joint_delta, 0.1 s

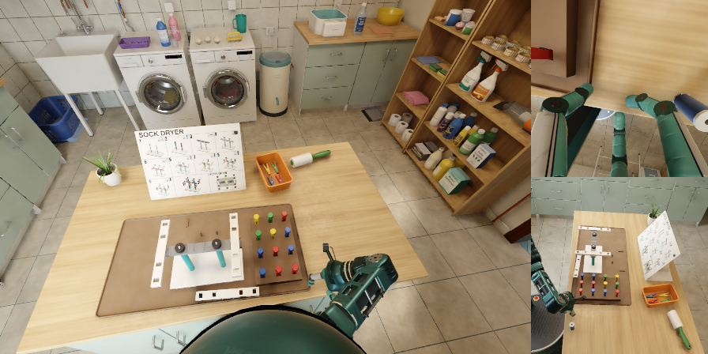R joints 44 18 65 39 -111 57, 379 -174 882, 4 11 -99, -12 -99 -11, 44, tips 0 -53 157, 16 10 152, -17 10 152. Torso joints 843. Base. Head 5 49. Camera 105 19 1735, 66 5 -75, 8 -100 1

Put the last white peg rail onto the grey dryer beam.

R509516481478534493485t500558480i500500500m500500500
